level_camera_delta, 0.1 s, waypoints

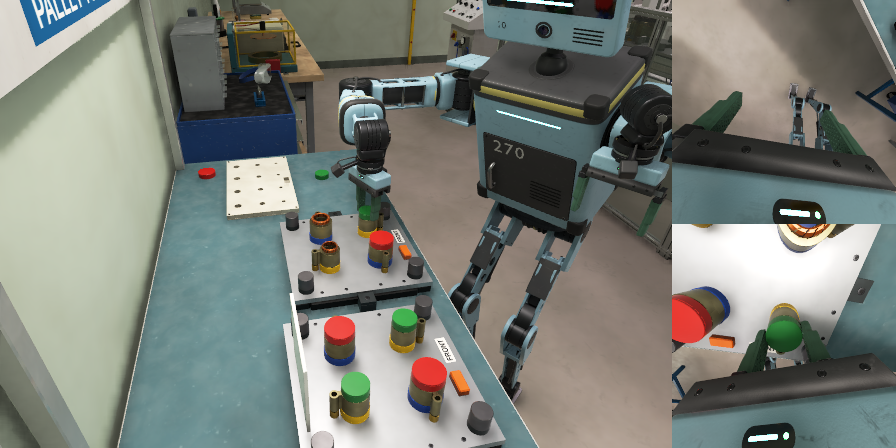R 79 608 986, 0 100 0, -56 -1 83, 46. L 519 462 728, 0 100 0, -68 0 73, 110. Base. Camera 1589, 0 55 84, 100 0 0

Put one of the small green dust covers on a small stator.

R500499500499501499521 L500501500 B500500500
